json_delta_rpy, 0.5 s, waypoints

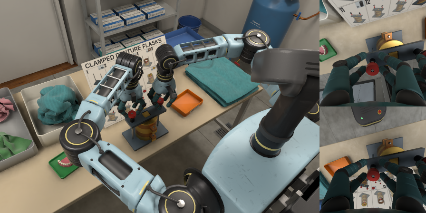R 470 -61 185, 0 0 -100, 26 97 0, 24, tips 19 -19 131, 19 21 131, -19 23 132, -19 -21 131. L 511 61 183, 0 0 -100, -29 -96 0, 24, tips 19 19 131, 19 -21 131, -19 -23 132, -19 22 132. Base. Camera -21 401 900, 50 -46 -74, -62 -78 7

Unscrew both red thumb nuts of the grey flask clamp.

{"right": {"position": {"x": 1.0, "y": -12.7, "z": -0.9}, "rotation": {"roll": 0.0, "pitch": 0.1, "yaw": 38.9}, "grip": 0.00, "thumb": {"thumb_x": 0.0, "thumb_y": 9.5, "thumb_z": -4.0}, "index": {"index_x": 0.0, "index_y": -16.3, "index_z": -7.0}, "middle": {"middle_x": 0.0, "middle_y": -20.2, "middle_z": -7.3}, "ring": {"ring_x": 0.0, "ring_y": 18.4, "ring_z": -7.5}}, "left": {"position": {"x": -0.5, "y": 12.7, "z": 0.4}, "rotation": {"roll": 0.0, "pitch": 0.2, "yaw": 38.5}, "grip": 0.00, "thumb": {"thumb_x": 0.0, "thumb_y": -10.4, "thumb_z": -5.2}, "index": {"index_x": 0.0, "index_y": 17.4, "index_z": -7.0}, "middle": {"middle_x": 0.0, "middle_y": 20.5, "middle_z": -8.3}, "ring": {"ring_x": 0.0, "ring_y": -20.0, "ring_z": -9.2}}, "base": {"forward": 0.1, "left": -0.3, "turn_left": 0.0}}
